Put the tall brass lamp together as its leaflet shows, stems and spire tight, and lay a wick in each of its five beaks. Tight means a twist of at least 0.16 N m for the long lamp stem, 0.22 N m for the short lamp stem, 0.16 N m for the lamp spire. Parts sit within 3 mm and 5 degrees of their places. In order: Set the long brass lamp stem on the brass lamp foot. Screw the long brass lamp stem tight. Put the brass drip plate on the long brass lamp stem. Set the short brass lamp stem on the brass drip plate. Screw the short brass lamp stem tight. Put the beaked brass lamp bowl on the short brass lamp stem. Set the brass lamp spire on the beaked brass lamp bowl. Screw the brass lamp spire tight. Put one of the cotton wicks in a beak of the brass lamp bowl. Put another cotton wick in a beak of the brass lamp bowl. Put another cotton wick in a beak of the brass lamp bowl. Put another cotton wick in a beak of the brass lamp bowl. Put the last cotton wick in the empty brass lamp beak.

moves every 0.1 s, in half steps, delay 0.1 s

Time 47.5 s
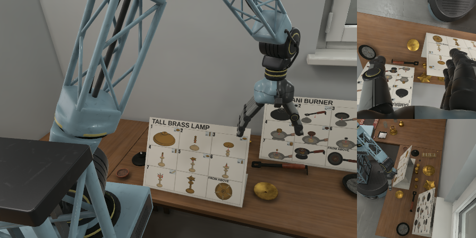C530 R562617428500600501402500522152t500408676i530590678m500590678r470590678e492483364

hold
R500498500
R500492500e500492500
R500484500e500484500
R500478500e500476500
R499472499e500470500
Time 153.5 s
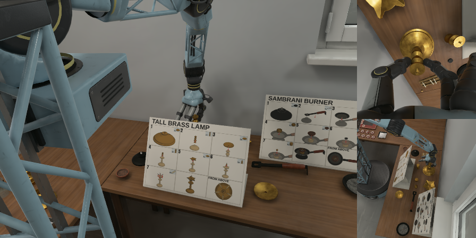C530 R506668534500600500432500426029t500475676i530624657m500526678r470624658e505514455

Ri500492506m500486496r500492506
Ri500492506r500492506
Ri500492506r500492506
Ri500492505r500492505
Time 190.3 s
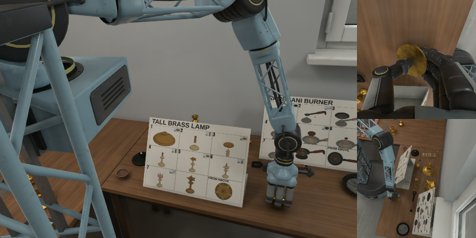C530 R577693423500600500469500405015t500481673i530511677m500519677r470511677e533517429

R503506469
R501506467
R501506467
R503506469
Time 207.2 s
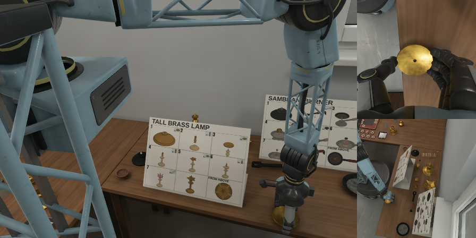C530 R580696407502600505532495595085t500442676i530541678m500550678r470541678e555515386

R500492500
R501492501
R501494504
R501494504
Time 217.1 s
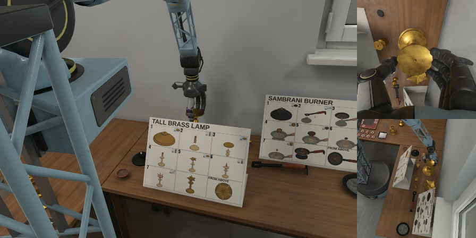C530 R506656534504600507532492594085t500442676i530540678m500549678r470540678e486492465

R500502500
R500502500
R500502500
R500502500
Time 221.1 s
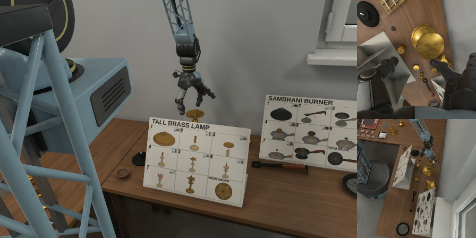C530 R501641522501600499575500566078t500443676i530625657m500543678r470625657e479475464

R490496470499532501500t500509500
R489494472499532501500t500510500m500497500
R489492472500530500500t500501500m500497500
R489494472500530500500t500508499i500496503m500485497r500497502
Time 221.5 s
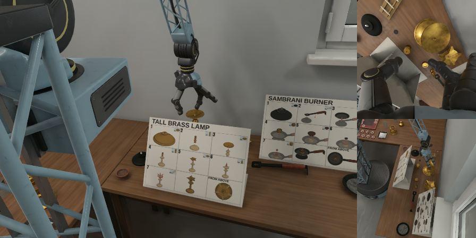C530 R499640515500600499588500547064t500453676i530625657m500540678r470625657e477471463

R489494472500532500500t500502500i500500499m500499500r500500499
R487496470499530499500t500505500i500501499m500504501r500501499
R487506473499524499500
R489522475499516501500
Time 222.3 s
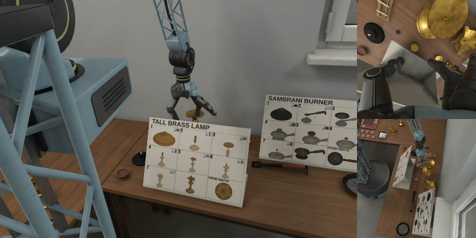C530 R494648505500600499598501521058t500458676i530625657m500539678r470625657e473471465

R496556490
R499558493
R497556497
R496556499
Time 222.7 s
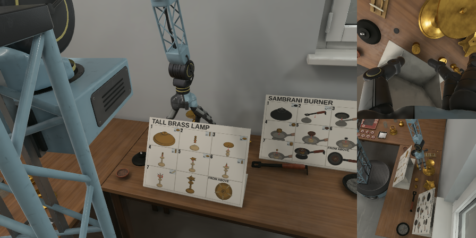C530 R493660503500600498598501521058t500458676i530624657m500539678r470625657e474481467

R497552497
R501546499
R501534499
R500522497
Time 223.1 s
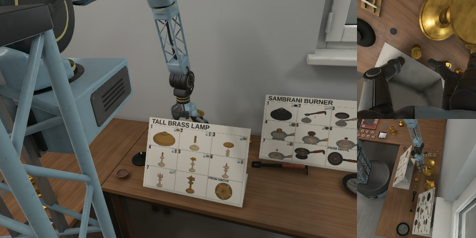C530 R493670502500600498598501521058t500458676i530624657m500539678r470625657e475491469

R500510500
hold
hold
R499504501t500501500m500499500
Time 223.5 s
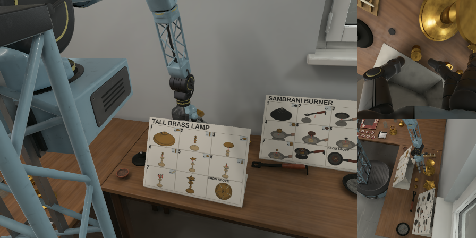C530 R493672502500600499598500521058t500458676i530624657m500539678r470625657e475494469

R497510503m500498500
R497520508t500506499i500498502m500491498r500497502
R497526514t500501500i500501500m500498500r500501500
R496532516t500503499i500500501m500496499r500501500
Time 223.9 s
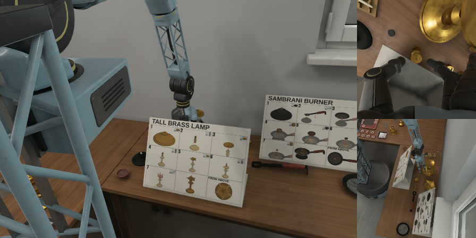C530 R493675504500600499598501521051t500461676i530624658m500534677r470623658e475496469

R494536517t500501500i500500499m500503500r500502499
R493540518m500502500
R494540520t500500501i500501499
R496538518
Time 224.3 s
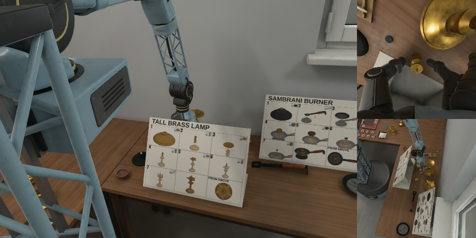C530 R491683508500600498598501521051t500462675i530624657m500536678r470625657e473505471

R497532514
R499522510
R499512507
hold
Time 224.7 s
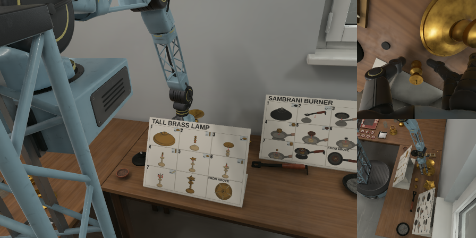C530 R491689510500600498598501521052t500461676i530625657m500536678r470625657e471513471

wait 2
Rt500504500m500497501
Rt500506500m500496501
Rm500495500
Rt500506500m500494500
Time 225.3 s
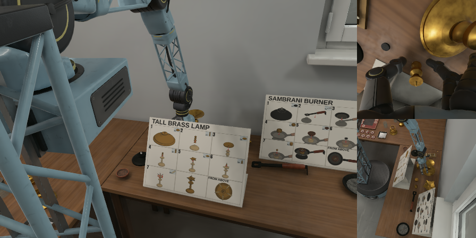C530 R491690511500600499598500521047t500464676i530624657m500534678r470625657e471513471

Rt500506500m500494500
Rt500506500m500495500
Rt500506500m500494500
Rt500506500m500494500
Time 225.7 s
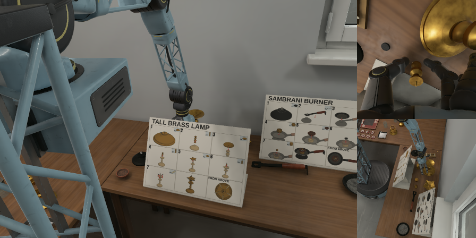C530 R491690511500600499598500521033t500471676i530624657m500527678r470625657e471513471

Rt500506500m500495500
Rt500506500m500494500
Rt500506500m500494500
Rt500506500m500494500
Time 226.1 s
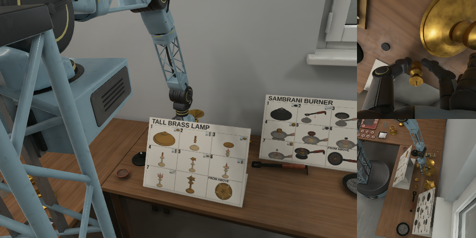C530 R491690511500600499598500521020t500478676i530624657m500521678r470625657e471513471

Rt500506500m500494500
Rt500506500m500494500
Rt500506500m500494500
Rt500506500m500494500
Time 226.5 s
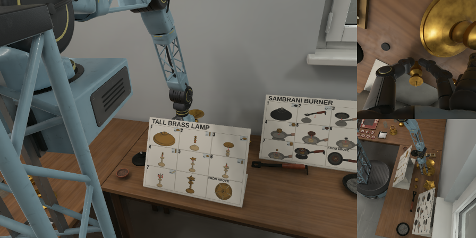C530 R491690511500600499598500521006t500485676i530624657m500514678r470625657e471513471

Rt500501499m500498499
Rt500507497i500497502m500490495r500498501
Rt500513494i500494505m500479490r500495504
Rt500520490i500492506m500471484r500493506
Rt500520490i500492506m500470483r500492506
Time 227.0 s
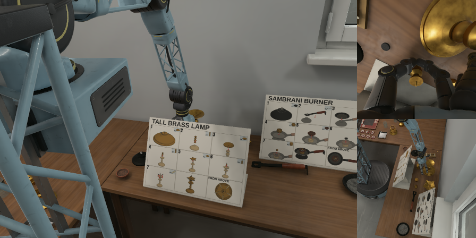C530 R491690511500600499598500521000t500490675i530622659m500508677r470622659e471513471

Ri500492506r500492506
Ri500492505r500492506
Ri500492505r500492505
Ri500492505r500492505
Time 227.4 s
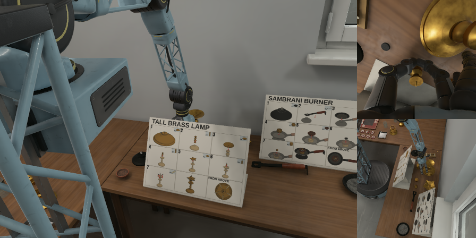C530 R491690511500600499598500521000t500491675i530612667m500507677r470613666e471513471

Ri500493504r500492505
Ri500493504r500492505
Ri500494504r500492504
Ri500495503r500495502
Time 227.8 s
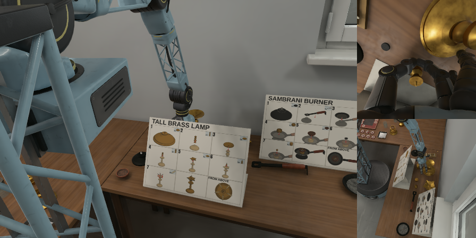C530 R491690511500600499598500521000t500491675i530602672m500507677r470603673e471513471

Rt500515492i500499501m500475486r500501499
Rt500498498i500511494m500496496r500513493
Rt500478501i500520488m500520501r500519488
Ri500522484m500529501r500520486
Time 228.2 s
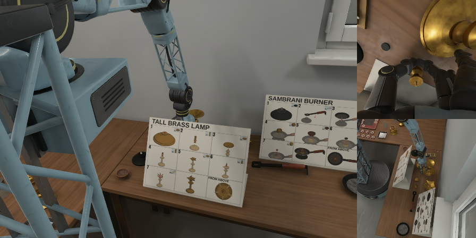C530 R491690511500600499598500521000t500489675i530602673m500507677r470602673e471513471

Rt500476501i500514489r500515489
Ri500508493r500509493
Rt500491500
hold
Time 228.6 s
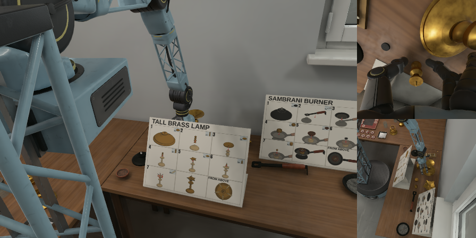C530 R491690511500600499598500521046t500465676i530623658m500535678r470624658e471513471

hold
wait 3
R501500496
R503500492
R504500484
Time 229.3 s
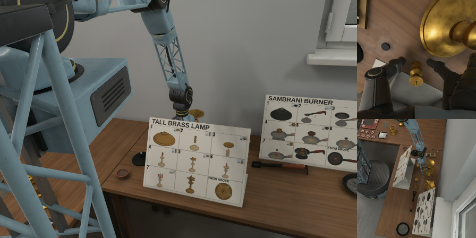C530 R491690510500600499598500521051t500462676i530625657m500536678r470625657e471513471

R504500479
R506500477
R507498476
R507498476
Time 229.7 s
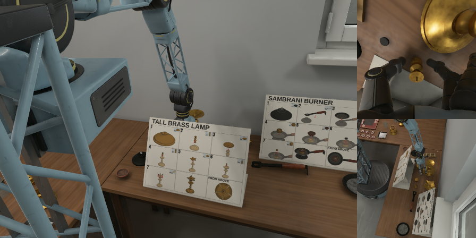C530 R492690506500600499598500521051t500462676i530625657m500536678r470625657e473512471

R507500479
R504500484
R503500489
hold
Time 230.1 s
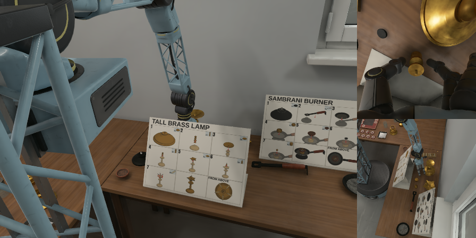C530 R493690502500600499598500521051t500462676i530625657m500536678r470625657e476511470

hold
hold
R500502503t500503500m500497500
Rt500505500m500495500
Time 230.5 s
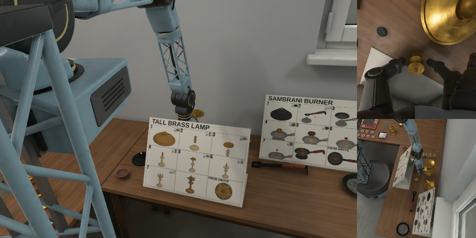C530 R493690501500600499598500521051t500462676i530625657m500536678r470625657e476510470

Rt500505500
R500500500t500505500m500496500
Rt500505500m500496500
Rt500505500m500496500
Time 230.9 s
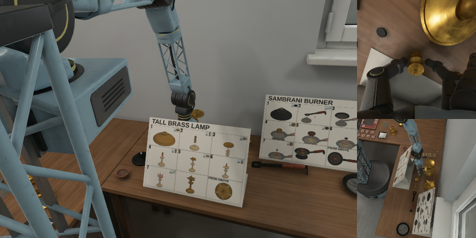C530 R493690502500600499598500521040t500467676i530625657m500531678r470625657e476511470

Rt500505500m500496500
R500500500t500501500m500496500
Rt500499500m500496500
Rt500504499m500496499
Rt500513496i500495505m500485495r500497503
Rt500520493i500493506m500474489r500493506
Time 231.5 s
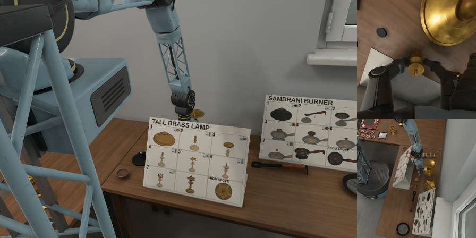C530 R493690502500600499598500521033t500470676i530625657m500526678r470625657e476511470

Rt500522492i500493506m500470487r500491508
Ri500492506r500492506
Ri500492506r500492506
Ri500492506r500494504
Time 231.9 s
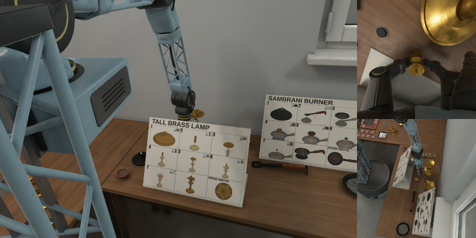C530 R493690502500600499598500521029t500472675i530617664m500525677r470615665e476511470

Ri500492505r500498501
Ri500492505
Ri500493504r500503498
Ri500493504
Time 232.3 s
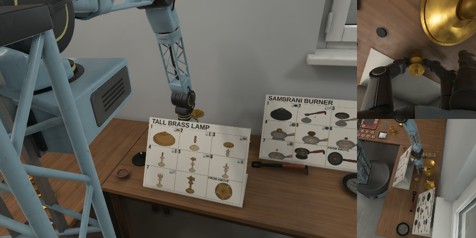C530 R493690502500600499598500521029t500472675i530606671m500525677r470604673e476511470

hold
hold
R500490500i500497501r500503498
R500476500
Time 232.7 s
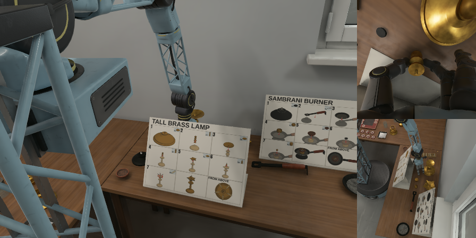C530 R493690502500600499598500521029t500472675i530600674m500525677r470605672e476511470

R501454501
R500434500i500497501
R500416503
R499408501
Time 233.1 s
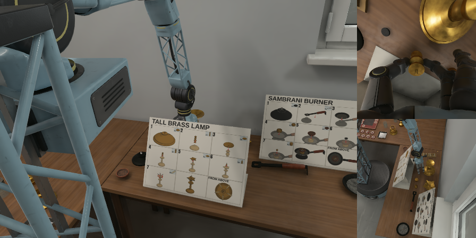C530 R493682502500600499598500521029t500472675i530597675m500525677r470605672e476503470

R499406501
R500408500
R501410501500496500500
R503414503500492500500
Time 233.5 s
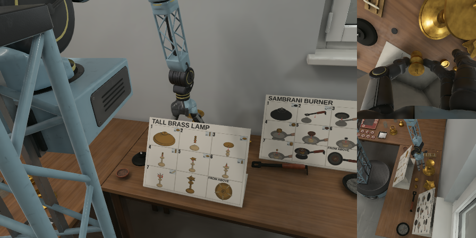C530 R493663502500600499598500521029t500472675i530595676m500525677r470605672e474484468

R504430507499482501500
R506444511499472501500
R506454514497464500500
R506456514500462500500
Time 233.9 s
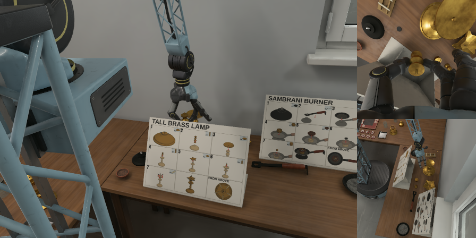C530 R494648503500600500594500534029t500472675i530595676m500525677r470605672e474471464

R504466513500462500500
R509478514500462500500
R506490514499462501500
R504494513499462501500
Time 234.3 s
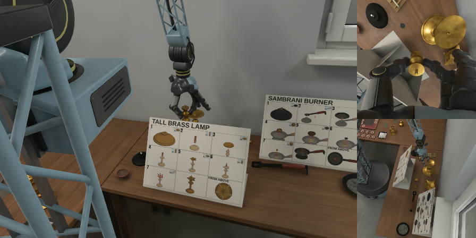C530 R495641506501600500581500559029t500472675i530595676m500525677r470605672e476466462

R504496513500462500500
R506496511500462500500
R504496513500462500500
R506494514501462501500
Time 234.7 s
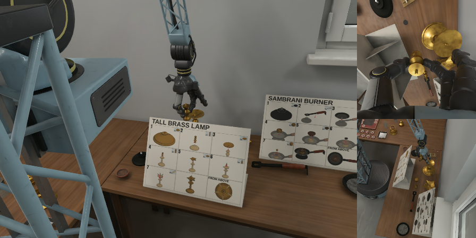C530 R496640509500600499561501579029t500472675i530595676m500525677r470605672e479467461

R504494513501464501500
R506496511500464500500
R504496513500462500500
R504496516500462500500
